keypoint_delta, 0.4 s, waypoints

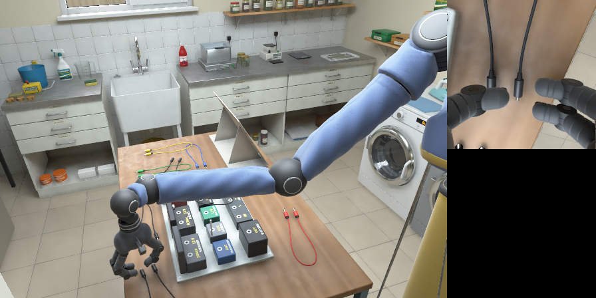R -291 830 710, 1 100 0, -85 1 -52, 26, tips 0 -25 159, 15 23 160, -15 23 160. Base. Camera 871, -2 50 87, 100 3 0

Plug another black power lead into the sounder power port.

R502529493503500501496500496t500500500i500500500m500500500 B500500500
